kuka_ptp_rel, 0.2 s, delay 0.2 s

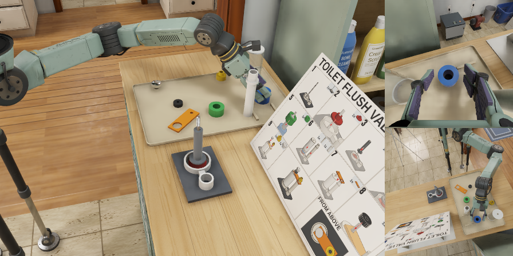R joints -36 86 72 84 114 69 -26, 956 -93 912, 64 -23 -73, -34 -94 0, 66. Torso joints 579. Base. Camera 513 -931 1565, 19 72 -66, 97 -25 1

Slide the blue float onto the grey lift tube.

PTP_REL {A1 -0.01, A2 -0.06, A3 0.06, A4 0.03, A5 0.06, A6 -0.06, A7 -0.03}
